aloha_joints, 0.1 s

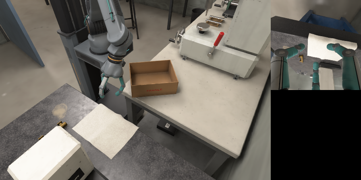R joints 29 25 111 -49 47 5, 433 -318 194, -5 -41 -91, 95 -31 9, 70, tips 0 -43 147, 37 22 147, -37 22 147. Torso joints 496. Camera 866 -655 771, -43 53 -73, 80 60 -3
[0.507, 0.430, 1.942, -0.847, 0.824, 0.091, 0.49, 0.000, -0.043, 0.147, 0.037, 0.022, 0.147, -0.037, 0.022, 0.147, 0.496]

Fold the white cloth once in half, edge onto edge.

[0.416, 0.462, 2.070, -1.231, 0.819, 0.454, 0.50, 0.000, -0.043, 0.147, 0.037, 0.022, 0.147, -0.038, 0.022, 0.147, 0.496]
